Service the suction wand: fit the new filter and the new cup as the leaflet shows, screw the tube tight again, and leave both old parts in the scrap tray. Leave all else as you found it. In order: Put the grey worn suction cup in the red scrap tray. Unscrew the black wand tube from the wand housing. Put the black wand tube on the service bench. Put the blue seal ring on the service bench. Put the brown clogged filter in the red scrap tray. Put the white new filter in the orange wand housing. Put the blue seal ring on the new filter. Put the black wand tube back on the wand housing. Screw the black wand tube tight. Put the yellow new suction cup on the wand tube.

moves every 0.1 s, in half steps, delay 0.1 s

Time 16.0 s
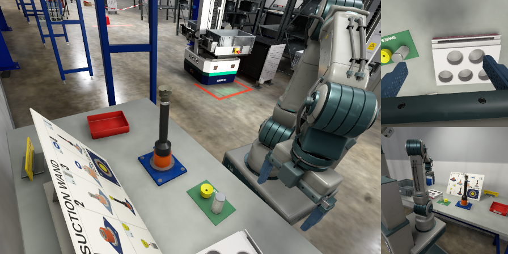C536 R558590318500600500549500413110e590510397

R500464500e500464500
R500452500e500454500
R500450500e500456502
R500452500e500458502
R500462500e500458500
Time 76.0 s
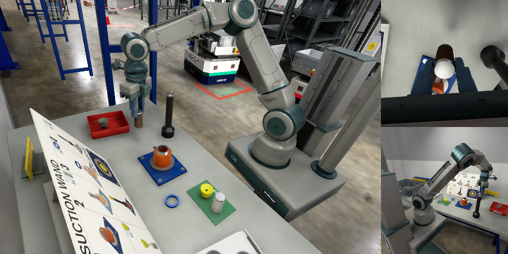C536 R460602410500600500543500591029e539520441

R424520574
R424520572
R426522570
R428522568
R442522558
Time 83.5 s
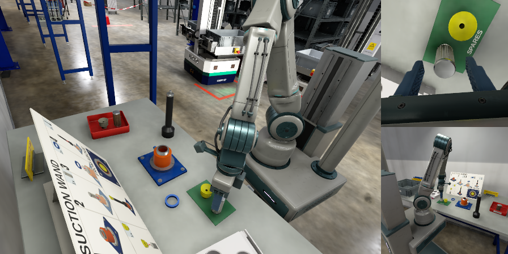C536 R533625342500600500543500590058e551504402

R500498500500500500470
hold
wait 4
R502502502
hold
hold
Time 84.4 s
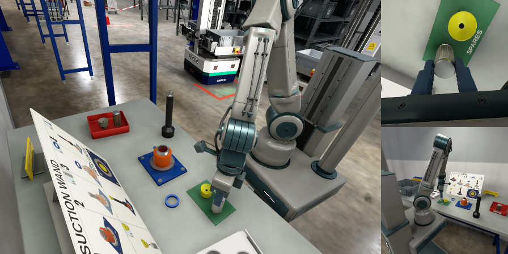C536 R533625342500600500543500590029e551504402

hold
R498488500
R498470500
R496438502e549480523
R494412502500500502500e573474526
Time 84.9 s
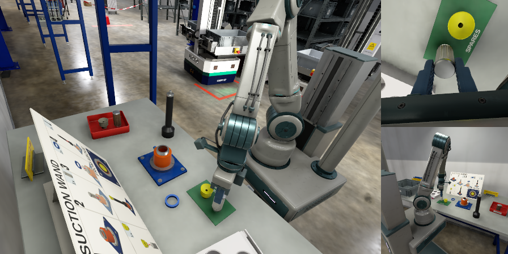C536 R533620342500600500543500590029e553503403

R488400502
R482400505e561486526
R468400509e525498541
R454402515e499504546
R439414522e487506536
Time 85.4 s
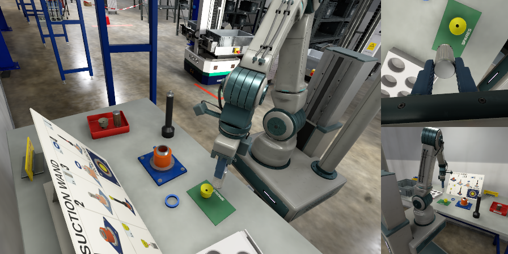C536 R528595344499600500543500590029e569498411

R423430528e479508523
R411458541e469512519
R406484551e459516523
R412508563e457520531
R420526572e459522537
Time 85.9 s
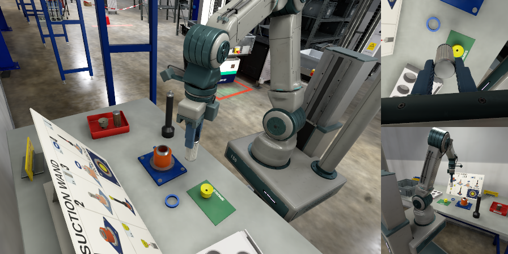C536 R506582354500600500542500591029e562501418

R434540578
R444548582
R455556583
R463558583
R474554569
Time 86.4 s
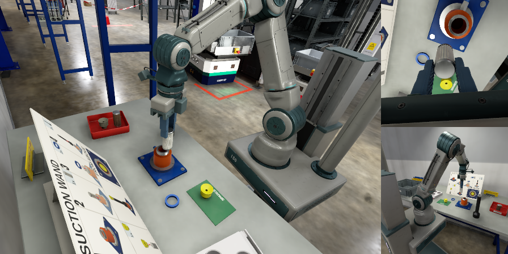C536 R491594375500600500543500591029e553507429

R482544551
R491528528
hold
hold
hold
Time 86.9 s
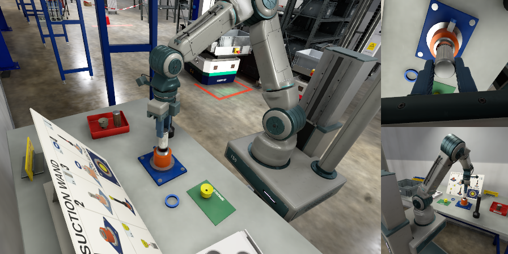C536 R487602384500600500542500591029e551510435

R500508500
R500516498
R500522498
R502524498
R502536500
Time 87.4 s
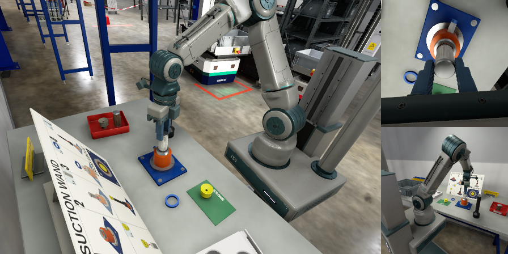C536 R487606384500600500543500590029e549511435

R500546500
R500552500
R500548500
R502530500
hold
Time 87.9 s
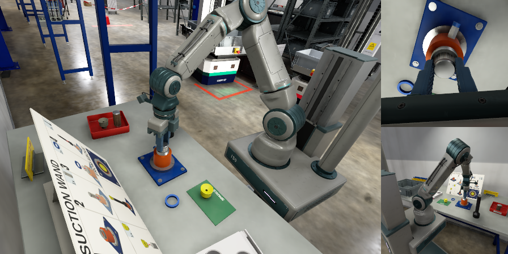C536 R487617384500600500543500590029e544514436

hold
hold
R500504500500500500531
hold
hold
hold
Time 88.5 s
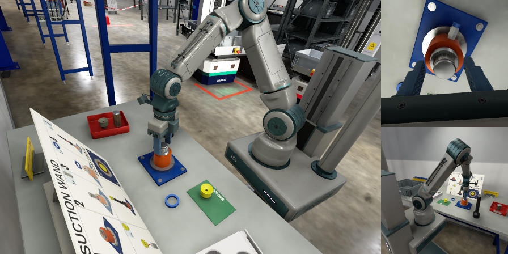C536 R487618384500600500543500590060e543515436

hold
hold
R500478500
R502458498500500500506
R512454494
R524468485500498500500
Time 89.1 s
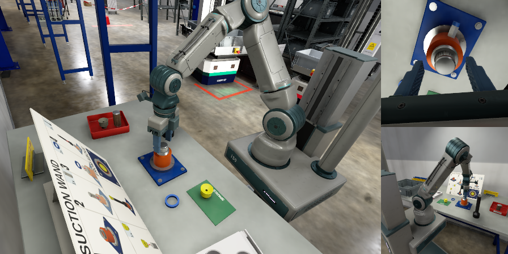C536 R487614384499600500543500591062e545513435

R543488467500494498500e520484489
R560506450500492498500e513486482
R560526434500492500500e495492470
R550542422500490500500
R529552415500490500500
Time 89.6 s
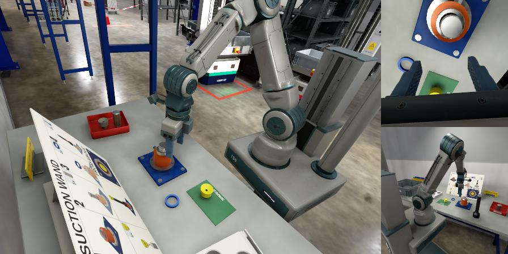C536 R499612374500600500538500592066e550509430

R509558414500490500500
R491560416500490500500
R480560425498492498500
R480554445498494500500
R485544464
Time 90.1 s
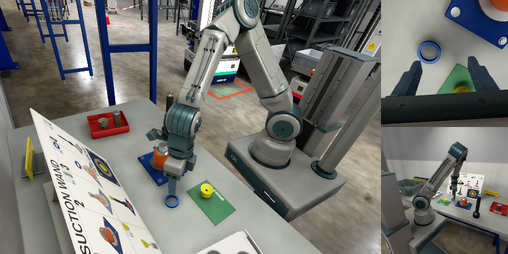C536 R501627352500600500530500595066e531517417

R493524482
R496508494500500500500
hold
hold
R500512502
